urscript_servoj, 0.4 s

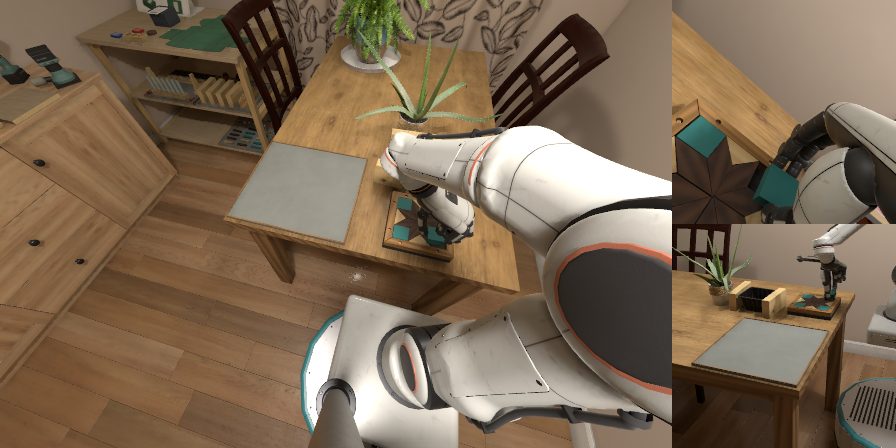R joints -22 -3 131 -65 92 99, 401 -17 86, -10 -8 -99, 2 -100 7, 42, tips 21 36 176, 34 99 178, 9 99 178, -15 61 80, -31 59 72. Torso joints 377. Base. Camera 7 175 668, 50 14 -85, 27 -96 0
servoj([-0.3766, -0.0505, 2.2937, -1.1276, 1.5984, 1.7208])
rq_move(176)
set_thumb([0.021, 0.036, 0.176])
set_index([0.034, 0.099, 0.178])
set_middle([0.009, 0.099, 0.178])
set_ring([-0.015, 0.061, 0.080])
set_little([-0.031, 0.059, 0.072])
set_torso([0.377])
set_base([0.000, 0.000, 0.0000])

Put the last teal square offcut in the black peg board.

servoj([-0.3377, -0.0328, 2.3135, -1.1683, 1.5663, 1.7436])
rq_move(203)
set_thumb([0.022, 0.055, 0.172])
set_index([0.033, 0.090, 0.176])
set_middle([0.009, 0.089, 0.175])
set_ring([-0.015, 0.062, 0.079])
set_little([-0.030, 0.059, 0.072])
